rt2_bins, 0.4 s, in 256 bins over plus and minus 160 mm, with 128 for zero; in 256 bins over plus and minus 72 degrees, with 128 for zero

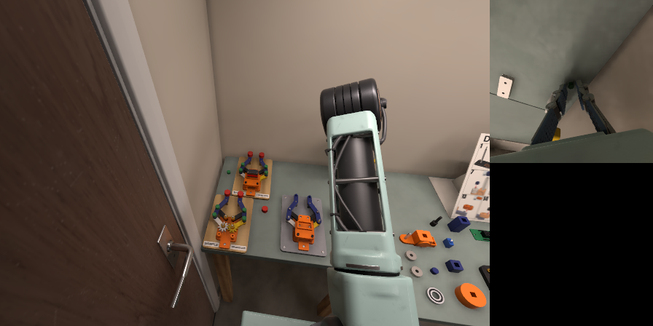R 677 -152 834, 16 -16 -97, 70 71 0, 23. Base. Camera -1 147 1537, 68 10 -73, 14 -99 0

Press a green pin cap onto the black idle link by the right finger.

0 129 127 123 128 128 128 212 128 128 128
